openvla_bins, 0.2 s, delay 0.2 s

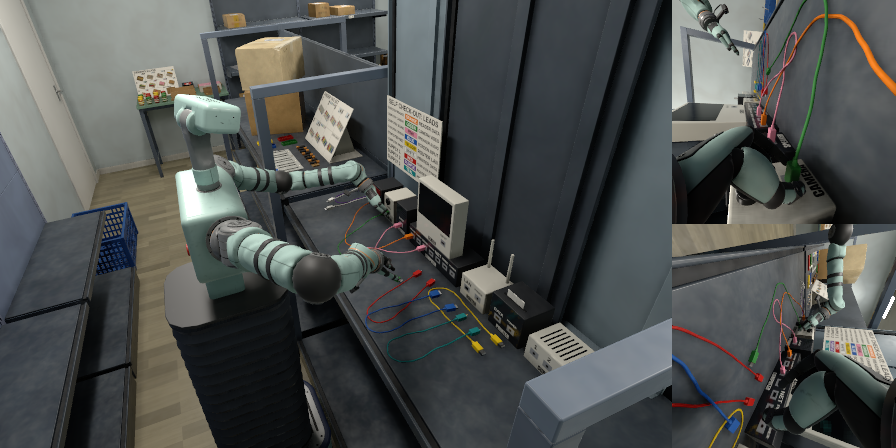R 168 141 1194, 73 52 43, -12 -53 84, 18, tips 13 18 104, 13 60 105, 5 36 63. L 193 -47 1622, 61 58 54, -27 -49 83, 15, tips 14 -20 104, 13 -59 105, 6 -37 58. Base. Camera 882, -7 -84 -53

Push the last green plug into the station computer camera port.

128 128 128 128 128 128 57 128 128 128 128 128 128 128 128 128 115 117 116 130 120 121 46 128 128 128 128 128 128 128 128 128 128 128 128
